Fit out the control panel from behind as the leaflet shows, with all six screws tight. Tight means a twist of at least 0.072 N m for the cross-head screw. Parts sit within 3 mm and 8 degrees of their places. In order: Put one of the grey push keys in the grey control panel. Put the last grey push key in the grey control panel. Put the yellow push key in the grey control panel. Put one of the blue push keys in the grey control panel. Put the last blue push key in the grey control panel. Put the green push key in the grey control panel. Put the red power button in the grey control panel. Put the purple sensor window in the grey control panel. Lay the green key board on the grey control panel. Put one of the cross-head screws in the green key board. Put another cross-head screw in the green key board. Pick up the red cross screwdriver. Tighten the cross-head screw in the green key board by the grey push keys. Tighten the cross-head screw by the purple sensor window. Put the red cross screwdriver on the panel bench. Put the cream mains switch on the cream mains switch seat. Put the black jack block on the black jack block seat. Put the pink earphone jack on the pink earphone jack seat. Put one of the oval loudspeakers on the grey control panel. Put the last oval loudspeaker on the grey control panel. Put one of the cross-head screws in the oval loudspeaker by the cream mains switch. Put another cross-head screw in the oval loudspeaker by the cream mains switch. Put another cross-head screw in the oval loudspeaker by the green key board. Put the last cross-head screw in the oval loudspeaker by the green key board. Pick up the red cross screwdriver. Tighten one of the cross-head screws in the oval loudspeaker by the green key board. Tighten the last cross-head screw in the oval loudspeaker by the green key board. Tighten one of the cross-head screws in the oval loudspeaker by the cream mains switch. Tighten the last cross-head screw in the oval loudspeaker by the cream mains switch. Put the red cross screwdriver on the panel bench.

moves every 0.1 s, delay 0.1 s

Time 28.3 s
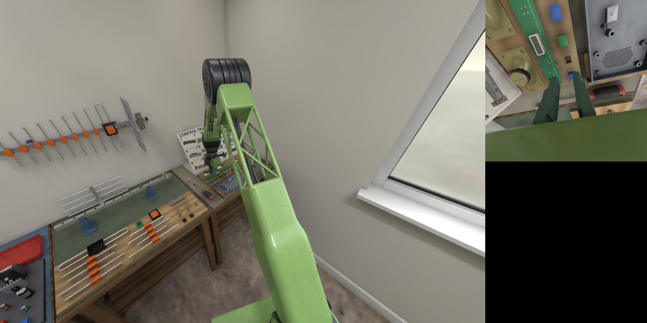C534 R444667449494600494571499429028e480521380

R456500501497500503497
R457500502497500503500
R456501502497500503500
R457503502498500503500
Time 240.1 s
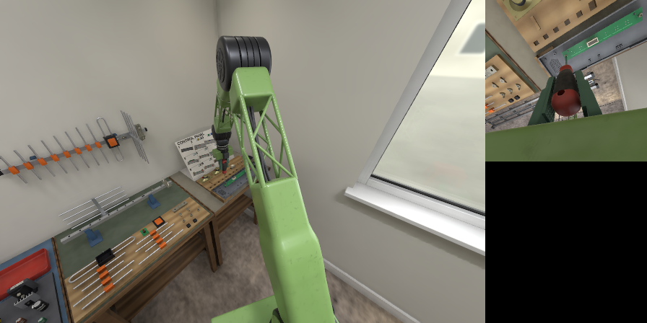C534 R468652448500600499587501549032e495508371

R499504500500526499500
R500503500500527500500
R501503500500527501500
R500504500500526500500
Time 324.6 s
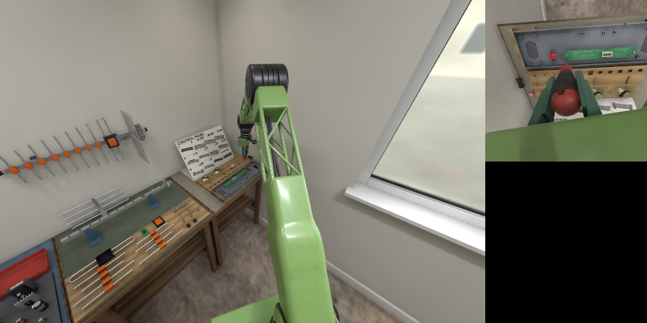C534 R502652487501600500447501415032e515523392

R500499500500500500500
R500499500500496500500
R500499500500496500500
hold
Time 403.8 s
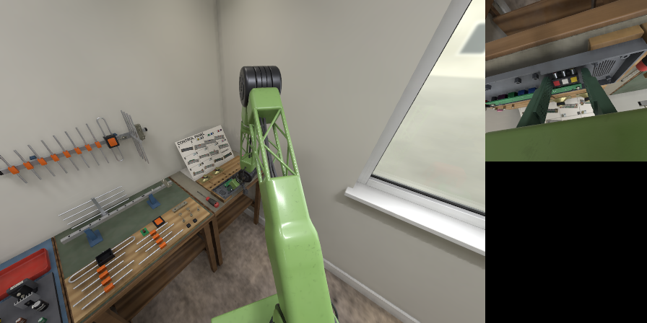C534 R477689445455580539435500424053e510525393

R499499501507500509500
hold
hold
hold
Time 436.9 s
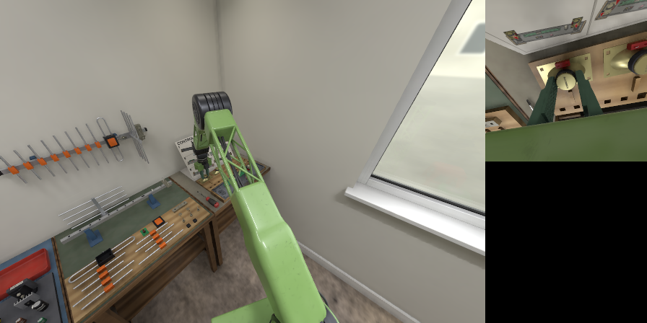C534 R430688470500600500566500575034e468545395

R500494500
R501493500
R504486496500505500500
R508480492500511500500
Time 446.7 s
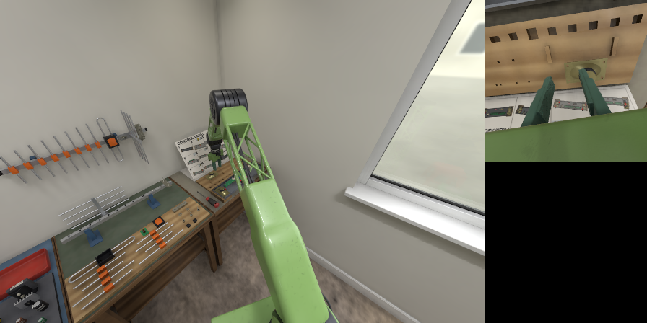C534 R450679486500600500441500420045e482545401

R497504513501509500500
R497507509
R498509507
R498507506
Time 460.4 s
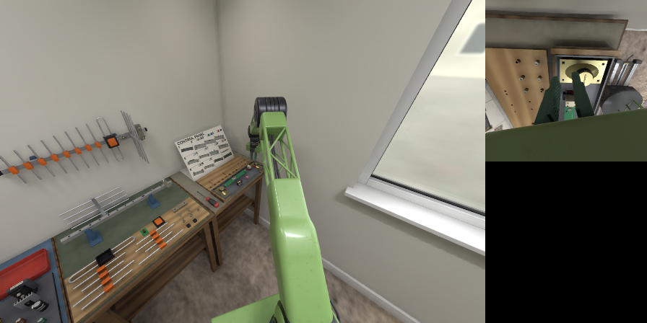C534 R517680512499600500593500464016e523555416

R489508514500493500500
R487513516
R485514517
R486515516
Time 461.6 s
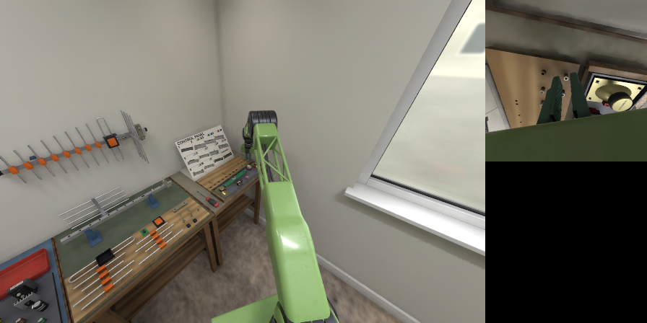C534 R509690523499600500596500473016e518570423

R500504500
R500504500
R500503500
R499503500
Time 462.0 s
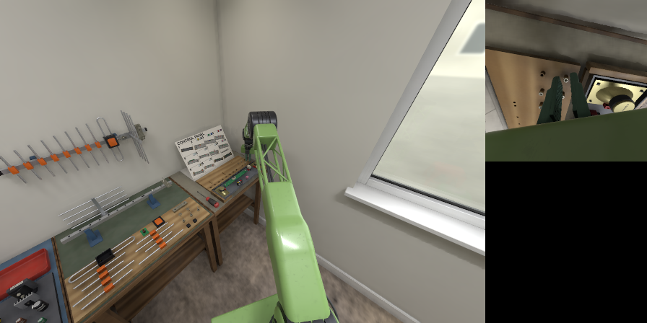C534 R509691523499600500596500473016e518571423

R499502500501500499500
R500501500
R500500500500500500500
R501500500
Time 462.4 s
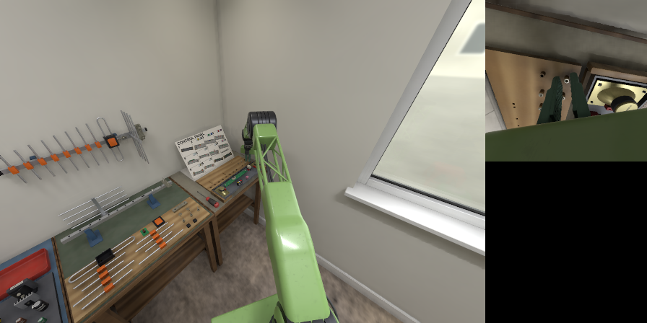C534 R508692523500600500596500473016e518571424

R500500500500500500484
hold
hold
hold
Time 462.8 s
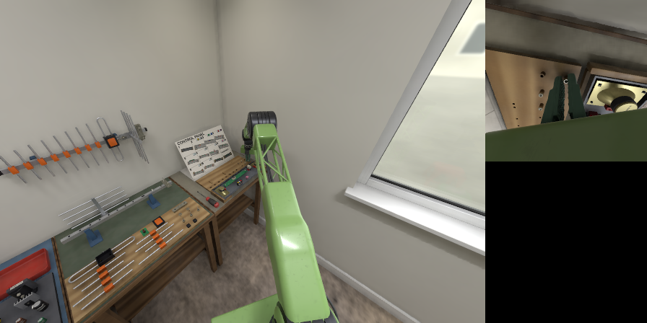C534 R508692523500600500596500473008e518571423

hold
hold
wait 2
R500497500
R500494499
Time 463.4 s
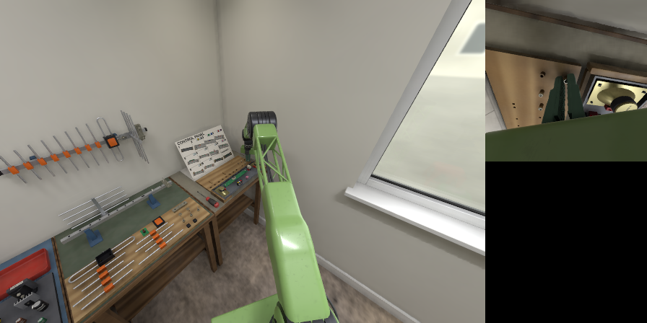C534 R508692523500600500596500473007e518570423

R500492499
R501493499
R506490497
R513487492
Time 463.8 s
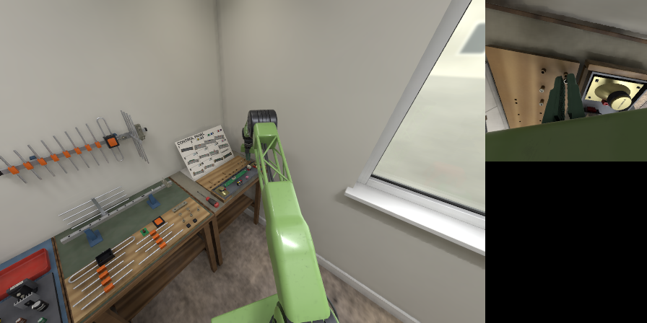C534 R509688522500600500596500473007e519567422

R523491484
R528499479
R521504485
R509504494
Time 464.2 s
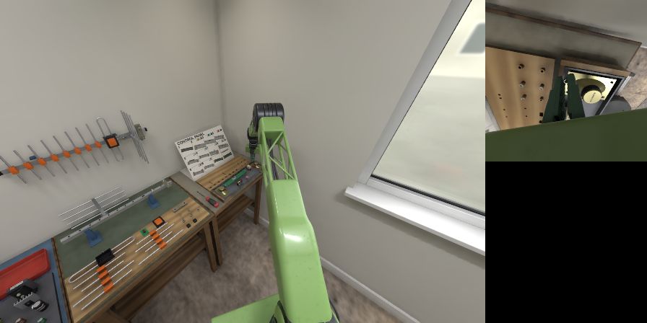C534 R519686515500600501596500473007e525559419

R502504498
hold
R500500500
hold
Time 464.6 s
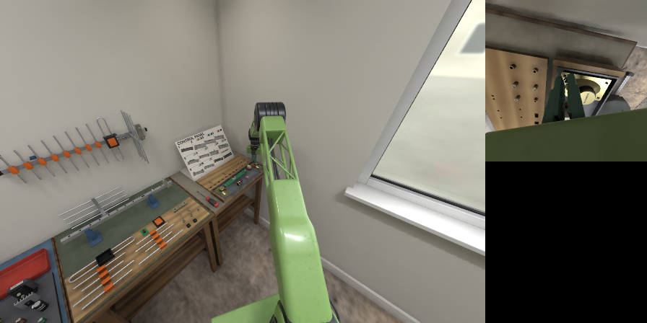C534 R520687515500600500596500473007e525559419

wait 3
R499501500
R498502500
R498503500
R499502500
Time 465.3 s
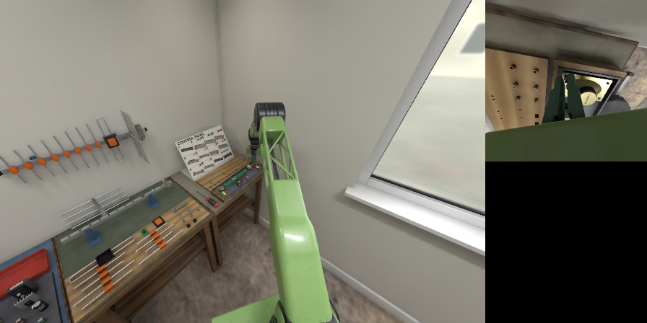C534 R519688515500600500596500473007e525560419

hold
R500501500
R500502500
hold
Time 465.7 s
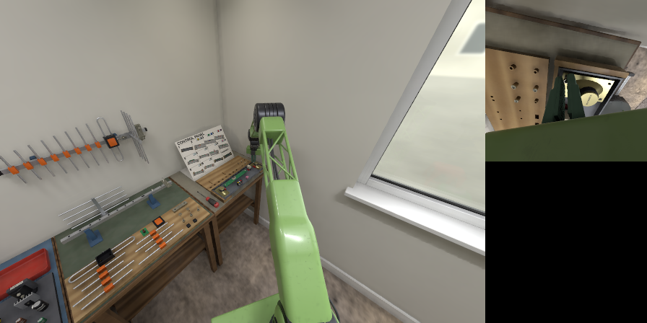C534 R519689515500600500596500473007e524560419

R499501500
hold
R500501501
R500502500
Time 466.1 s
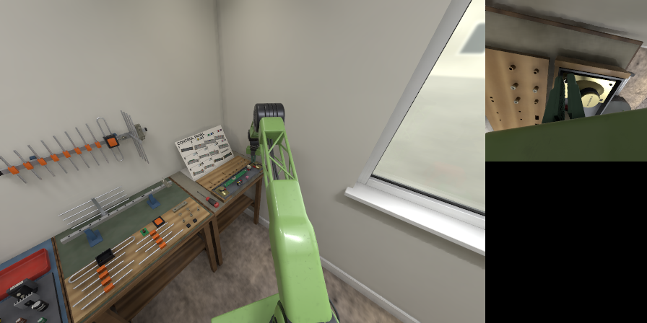C534 R519689515500600500596500473007e524561419

R500502500
R500500500
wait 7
R501500500
hold
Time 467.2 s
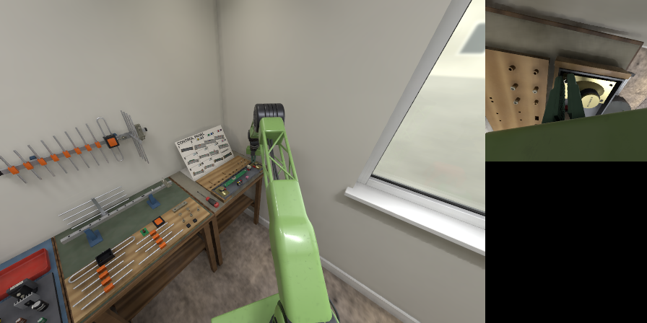C534 R519689515500600500596500473007e524561419

R500501500
hold
R500500500
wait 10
R499501501
hold
R500500500
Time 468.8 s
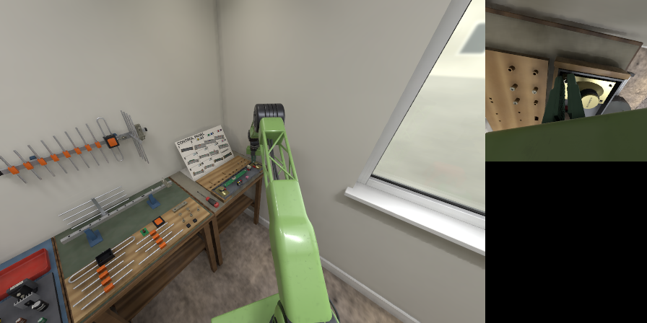C534 R519689515500600500596500473007e524561420

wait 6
R499501500
hold
R500502500
hold
hold
R499501500
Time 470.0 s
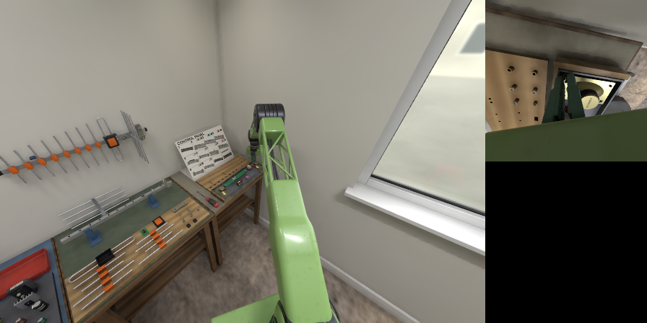C534 R519690515500600500596500473007e525561419

hold
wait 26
R499499500500500500514
R499499500500500500506
hold
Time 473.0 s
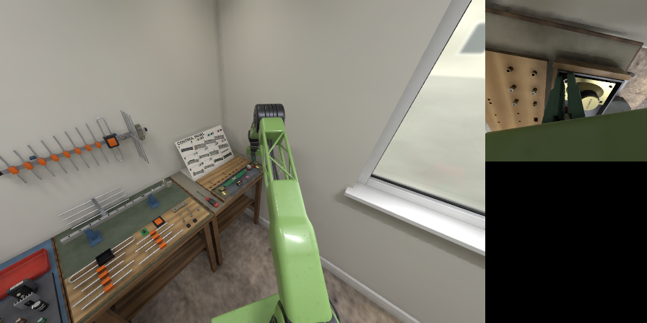C534 R519690515500600500596500473011e524561419

hold
hold
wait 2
R501497500
R501493500500500500503
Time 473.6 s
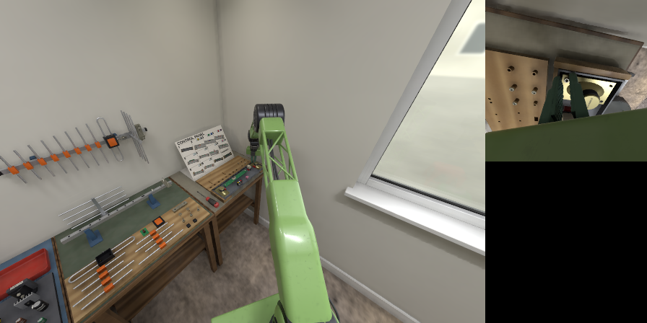C534 R519690515500600500596500473013e525561419

R500490500
R499490501
R500494500
R500498500
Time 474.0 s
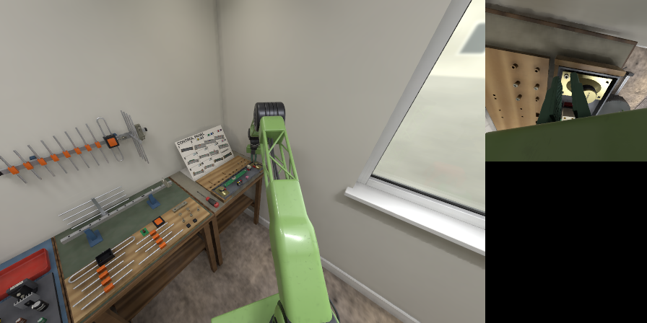C534 R519686515500600500596500473016e525559418

hold
hold
R481499501
R463498502
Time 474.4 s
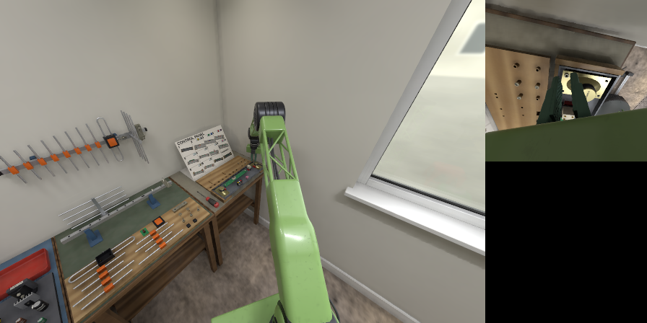C534 R518685515500600500596500473016e522559418

R461502502
R470506502
R481510501
R491511500
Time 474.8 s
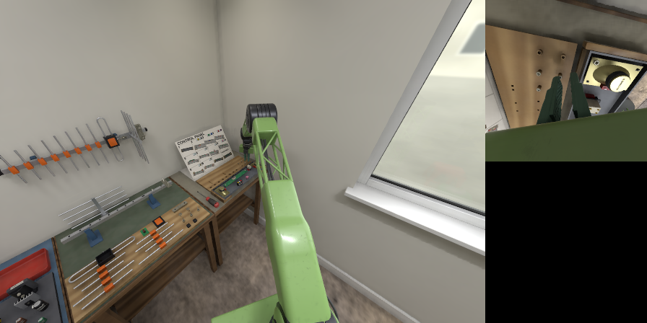C534 R503687516500600500596500473016e514562419

R498506500
hold
R500500500
hold
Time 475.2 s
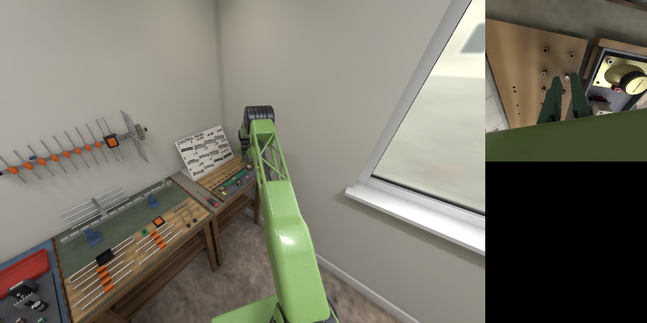C534 R502689516500600500596500473016e514563420

hold
hold
R500502499
R500504499
R500504500
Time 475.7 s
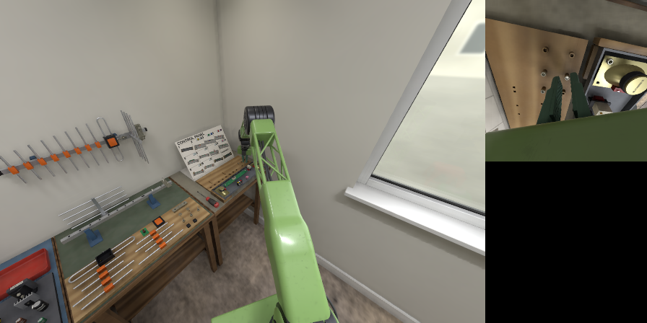C534 R502690516500600500596500473016e514564420

R501504500
R501505499
R500505499
hold
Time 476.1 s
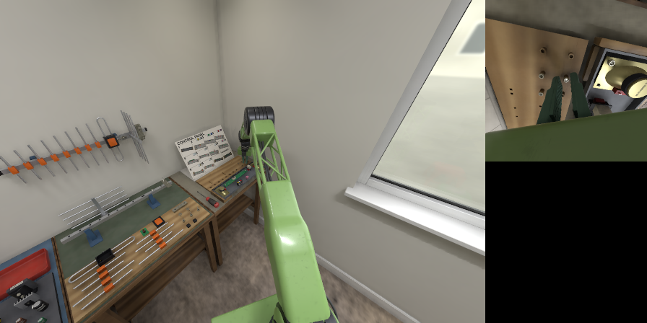C534 R502692516500600500596500473016e514564420

hold
hold
R501500500500500500484
hold
R500500500
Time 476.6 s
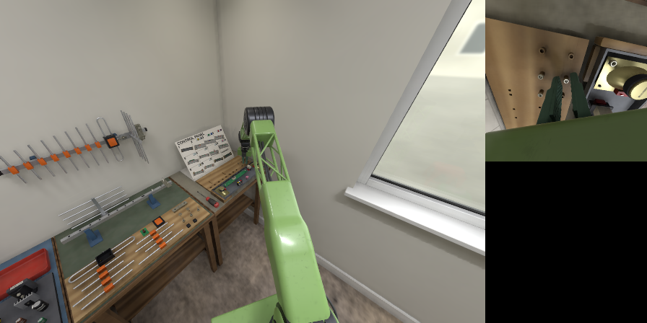C534 R502692516500600500596500473012e514564420

hold
hold
hold
hold
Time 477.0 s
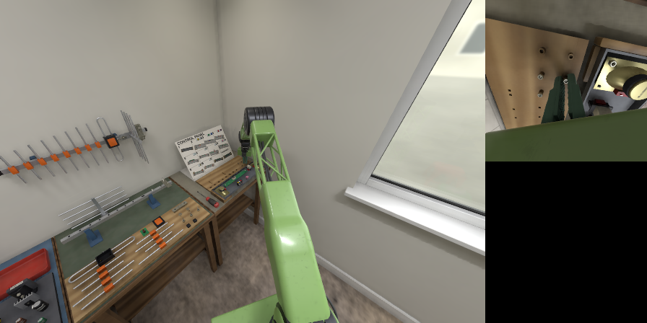C534 R502692516500600500596500473008e514564420

hold
R500497500
R500494500
R500491500
R501487500
R506484495
R511484491
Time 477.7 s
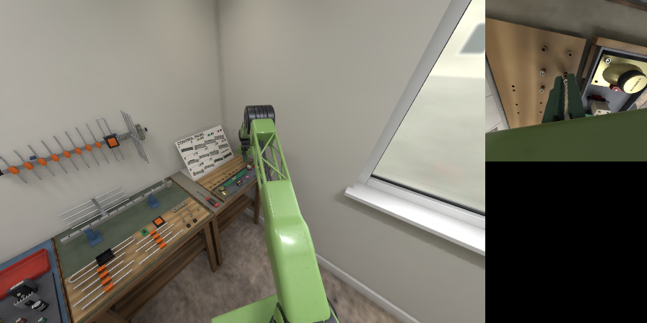C534 R503688515500600500596500473008e515561418

R513480489
R514482488
R522489482
R531495475
